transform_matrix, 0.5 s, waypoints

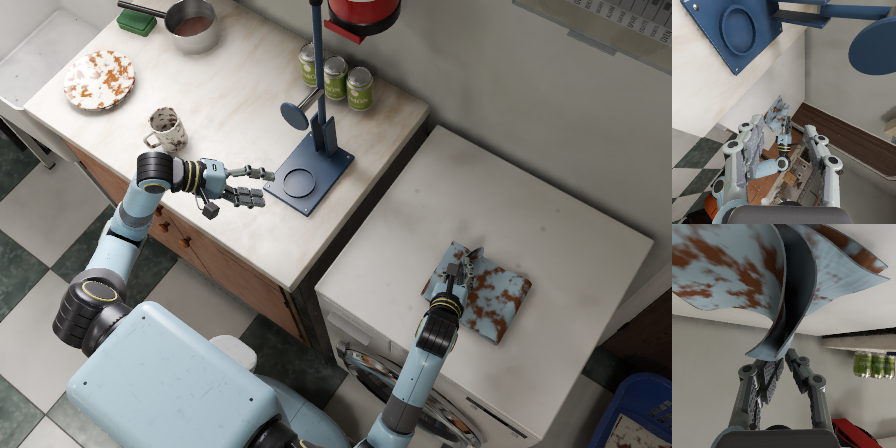R 597 -239 84, 85 20 -48, -30 94 -14, 3. L 452 172 255, 58 -62 -53, 55 -19 81, 52. Camera 66 -386 1432, 31 30 -90, 58 -81 -7
right matrix: -0.425 -0.301 0.853 0.597 -0.266 0.943 0.200 -0.239 -0.865 -0.142 -0.481 0.084; gripper: 0.003
left matrix: 0.607 0.547 0.577 0.452 0.762 -0.193 -0.619 0.172 -0.227 0.815 -0.533 0.255; gripper: 0.052

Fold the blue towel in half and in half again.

right matrix: -0.489 -0.456 0.744 0.596 -0.434 0.867 0.246 -0.218 -0.757 -0.203 -0.621 0.027; gripper: 0.000
left matrix: 0.608 0.547 0.576 0.452 0.761 -0.193 -0.619 0.171 -0.227 0.815 -0.533 0.255
